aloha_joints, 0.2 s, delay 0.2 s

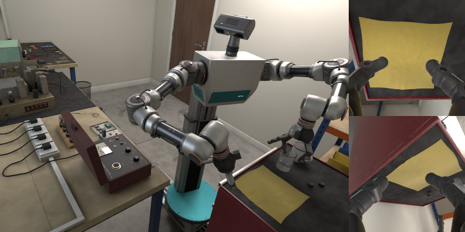R joints 70 58 -68 85 -75 78 46, 585 -288 1095, 6 50 -87, -92 37 14, 50, tips 0 -35 145, 23 102 129, 0 33 146, -23 102 129. L joints 111 14 -116 80 -68 74 72, 567 39 1123, 3 1 -100, 97 24 3, 50, tips 0 35 145, 23 -103 129, 0 -33 146, -23 -103 129. Torso joints 801. Base. Camera 1052 -792 1682, -78 39 -48, 39 91 11
[1.933, 0.252, -2.027, 1.402, -1.185, 1.290, 1.257, 0.40, 0.000, 0.035, 0.145, 0.023, -0.103, 0.129, 0.000, -0.033, 0.146, -0.023, -0.103, 0.129, 1.216, 1.014, -1.178, 1.476, -1.310, 1.369, 0.806, 0.39, 0.000, -0.035, 0.145, 0.023, 0.102, 0.129, 0.000, 0.033, 0.146, -0.023, 0.102, 0.129, 0.801, 0.000, 0.000, 0.000]

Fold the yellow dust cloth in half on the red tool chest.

[1.933, 0.253, -2.027, 1.404, -1.185, 1.289, 1.258, 0.40, 0.000, 0.035, 0.145, 0.023, -0.103, 0.128, 0.000, -0.033, 0.146, -0.023, -0.103, 0.128, 1.501, 0.753, -1.472, 1.393, -1.410, 1.460, 0.636, 0.39, 0.000, -0.035, 0.145, 0.023, 0.102, 0.129, 0.000, 0.033, 0.146, -0.023, 0.102, 0.129, 0.800, 0.000, 0.000, 0.000]
